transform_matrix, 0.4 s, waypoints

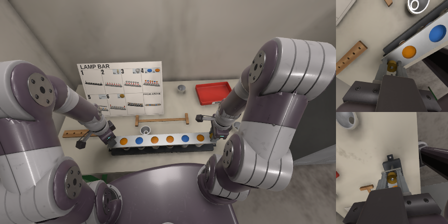R 257 -275 106, 1 0 -100, -98 21 -1, 27. L 323 193 105, 0 0 -100, -83 -55 0, 27. Base. Camera 11 -15 739, 55 -10 -83, -19 -98 0
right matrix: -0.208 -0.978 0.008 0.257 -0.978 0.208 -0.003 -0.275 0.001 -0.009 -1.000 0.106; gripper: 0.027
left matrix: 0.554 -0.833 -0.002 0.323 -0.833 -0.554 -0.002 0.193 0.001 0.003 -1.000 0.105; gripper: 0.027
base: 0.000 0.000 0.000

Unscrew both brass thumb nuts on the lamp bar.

right matrix: 0.630 -0.777 0.009 0.256 -0.777 -0.630 -0.002 -0.273 0.007 -0.005 -1.000 0.107; gripper: 0.001
left matrix: 0.996 -0.085 -0.001 0.323 -0.085 -0.996 -0.003 0.192 -0.001 0.003 -1.000 0.105; gripper: 0.001
